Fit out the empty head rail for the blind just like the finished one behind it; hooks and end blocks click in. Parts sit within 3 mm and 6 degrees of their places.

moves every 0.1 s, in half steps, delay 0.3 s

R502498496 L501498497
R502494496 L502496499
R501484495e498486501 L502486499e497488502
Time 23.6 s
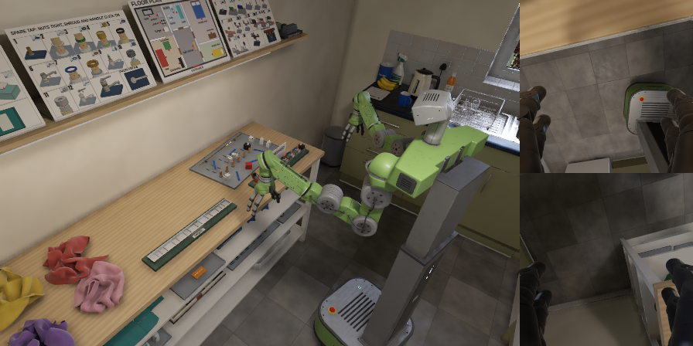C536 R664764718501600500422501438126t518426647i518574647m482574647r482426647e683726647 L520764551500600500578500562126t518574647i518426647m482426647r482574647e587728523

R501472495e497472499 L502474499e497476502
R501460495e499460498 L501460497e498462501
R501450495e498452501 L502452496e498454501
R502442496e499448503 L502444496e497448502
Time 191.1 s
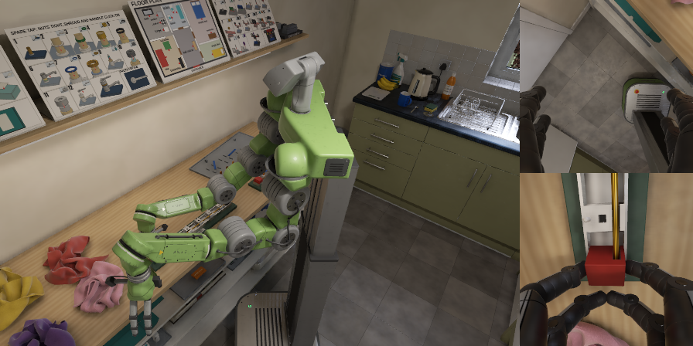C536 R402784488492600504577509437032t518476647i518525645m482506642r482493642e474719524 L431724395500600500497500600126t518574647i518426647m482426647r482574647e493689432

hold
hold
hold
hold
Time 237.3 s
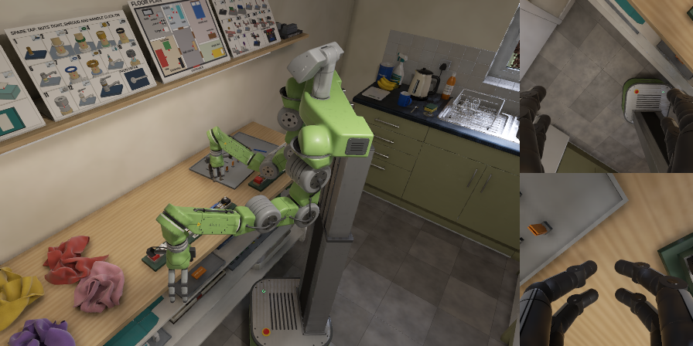C536 R461774616499600500538501408018t518483647i518517646m482518647r482482647e529733585 L452724420500600500497500600126t518574647i518426647m482426647r482574647e513689457

R567506602501520499500
R569506602501520499500
R569506602501520499500
R567506599503522500500
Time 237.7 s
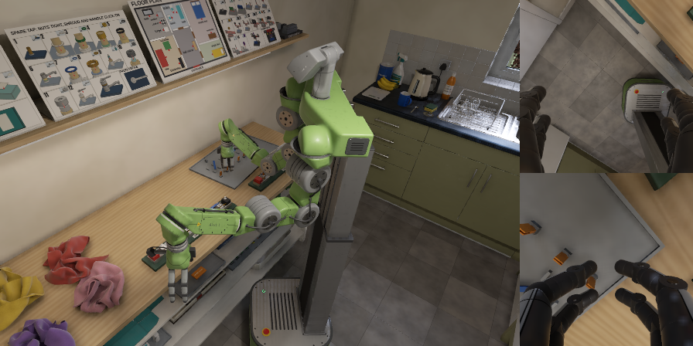C536 R472775636499600500526500404018t518483647i518517646m482518647r482482647e531732590 L452724420500600500497500600126t518574647i518426647m482426647r482574647e513689457

R564506599503522500500
R565504600501522499500
R565504600503522497500
R567506602501522499500
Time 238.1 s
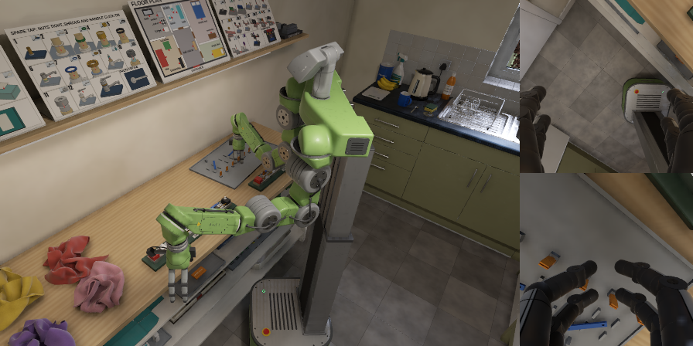C536 R489776660499600500509500400018t518483647i518517646m482518647r482482647e532732598 L452724420500600500497500600126t518574647i518426647m482426647r482574647e513689457

R566506605501524499500
R568504603501524499500
R565504600503522500500
R560506595503522500500
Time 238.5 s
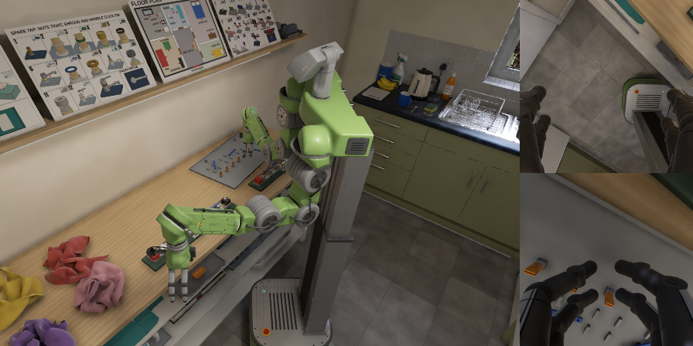C536 R501777678500600500495500400018t518483647i518517646m482518647r482482647e532729610 L452724420500600500497500600126t518574647i518426647m482426647r482574647e513689457

R549510580504520499500
R539512560504514499500
R524512538503508500500
R512510519
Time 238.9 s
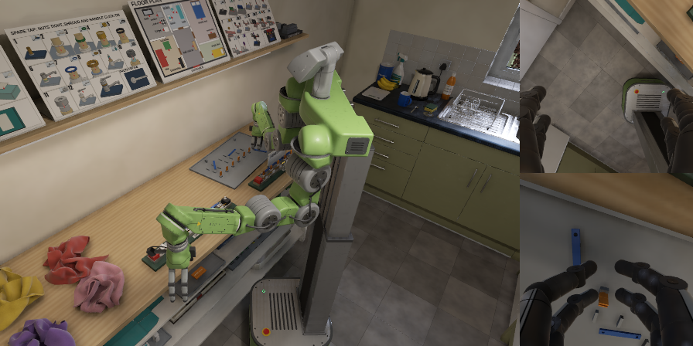C536 R514779700500600499478499402018t518483647i518517646m482518647r482482647e534723626 L452724421500600500497500600126t518574647i518426647m482426647r482574647e513689457

R504508507503502500500
hold
hold
R501498499500500500500
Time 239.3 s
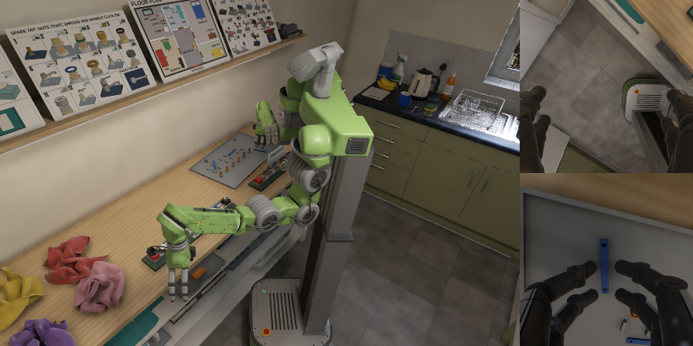C536 R520782709500600500471500404018t518483647i518517646m482518647r482482647e535719634 L452724421500600500497500600126t518574647i518426647m482426647r482574647e513689457

hold
hold
hold
R502498496 L503500497
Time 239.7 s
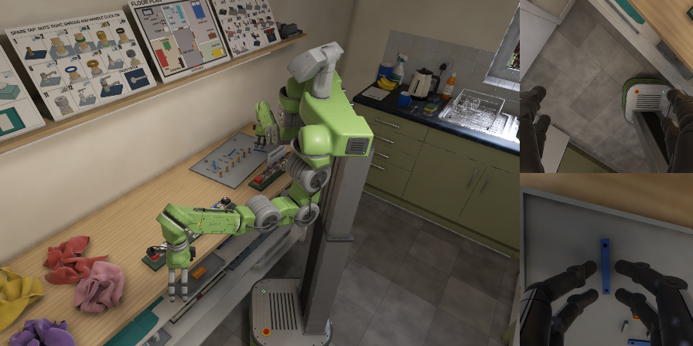C536 R520783709501600500471501404018t518483647i518517646m482518647r482482647e535719634 L452724421500600500497500600126t518574647i518426647m482426647r482574647e513689457

R502498493
hold
hold
hold
R501504499
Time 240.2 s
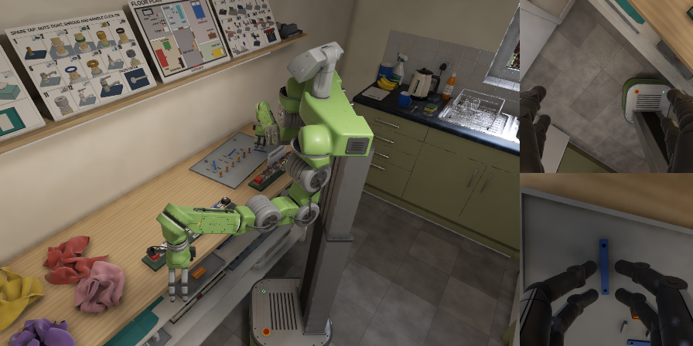C536 R520783709501600500471501404018t518483647i518517646m482518647r482482647e535719634 L452724421500600500497500600126t518574647i518426647m482426647r482574647e513689457

R501510501
R501520501
R501526501
R500526500
R500520500
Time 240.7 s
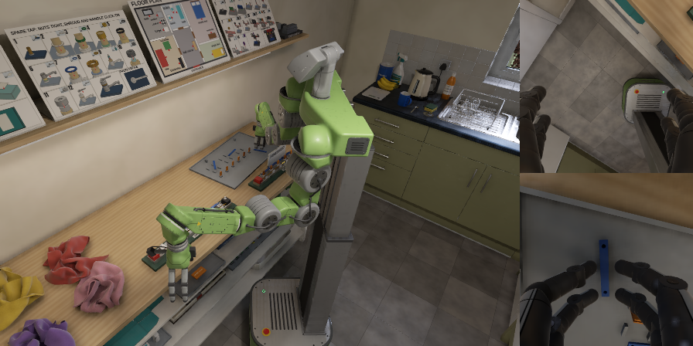C536 R520784709501600500471500404018t518483647i518517646m482518647r482482647e535719634 L452724421500600500497500600126t518574647i518426647m482426647r482574647e513689457

R501512499
hold
R503502497
hold
